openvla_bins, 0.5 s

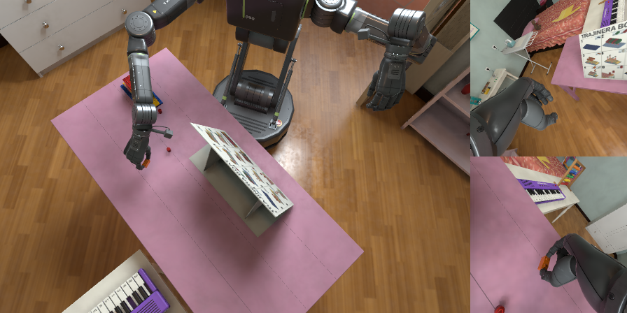R -345 20 1217, -3 36 93, -44 83 -34, 14, tips 15 27 124, 16 68 125, 6 45 63, -10 42 56, -22 42 51. L 409 -173 956, -3 36 93, 8 -93 36, 26, tips 15 -26 124, 21 -67 126, 4 -67 125, -12 -68 122, -28 -70 109. Base. Camera 1223, 3 -37 -93

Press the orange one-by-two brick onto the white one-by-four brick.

112 53 103 127 136 146 0 129 129 128 128 128 128 128 128 128 128 129 127 128 128 128 128 128 128 128 128 128 69 128 128 128 128 128 128 128 128 128 128 128 128 128 128 128 128 128 128
